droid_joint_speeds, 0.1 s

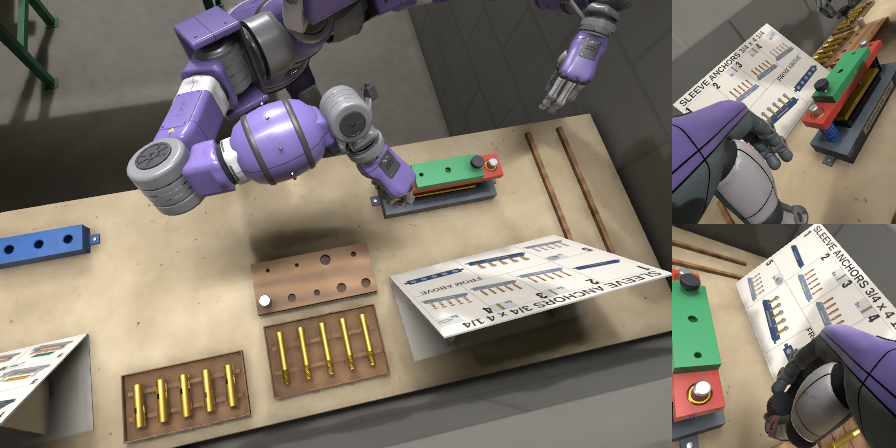R joints 148 43 -87 120 -94 77 -124, 477 -57 192, 0 -1 -100, 91 41 -1, 21, tips 15 29 124, 24 65 125, 7 66 125, -10 43 55. L joints 86 75 -21 86 115 -88 -44, 491 391 172, 12 -17 -98, -56 80 -21, 46, tips 15 -16 124, 23 -78 125, 7 -77 126, -10 -40 66. Torso joints 325. Base. Camera 657 -340 920, -23 21 -95, 56 82 4

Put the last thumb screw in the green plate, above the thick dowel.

[-0.19, -0.47, 0.10, -0.24, 0.03, -0.20, -0.33, 0.93, 0.000, 0.000, 0.000, 0.000, 0.000, 0.000, 0.000, 0.000, 0.000, 0.000, 0.000, 0.000, -0.08, 0.03, 0.00, 0.02, 0.02, 0.05, -0.03, 0.52, 0.000, 0.000, 0.000, 0.000, 0.000, 0.000, 0.000, 0.000, 0.000, 0.000, 0.000, 0.000, 0.017, 0.000, 0.000, 0.00]
